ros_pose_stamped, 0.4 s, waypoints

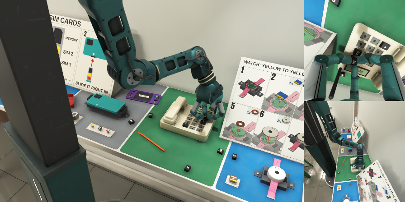R 428 -118 48, 0 0 -100, -25 97 0, 16, tips 0 -16 136, 14 8 137, -14 8 137. Base. Camera -268 -554 734, 55 57 -61, 72 -69 0
pose: {position: {x: 0.4283, y: -0.1180, z: 0.0480}, orientation: {x: 0.124, y: -0.992, z: -0.001, w: 0.001}}
gripper: {position: 0.0164}
thumb: {thumb_x: 0.0000, thumb_y: -0.0164, thumb_z: 0.1364}
index: {index_x: 0.0143, index_y: 0.0083, index_z: 0.1369}
middle: {middle_x: -0.0144, middle_y: 0.0083, middle_z: 0.1366}
base: {forward: 0.0000, left: 0.0000, turn_left: 0.000}

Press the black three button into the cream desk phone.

pose: {position: {x: 0.4286, y: -0.1172, z: 0.0426}, orientation: {x: 0.120, y: -0.993, z: -0.001, w: 0.001}}
gripper: {position: 0.0016}
thumb: {thumb_x: 0.0000, thumb_y: -0.0123, thumb_z: 0.1341}
index: {index_x: 0.0053, index_y: 0.0033, index_z: 0.1300}
middle: {middle_x: -0.0063, middle_y: 0.0033, middle_z: 0.1308}
base: {forward: 0.0001, left: 0.0000, turn_left: 0.000}
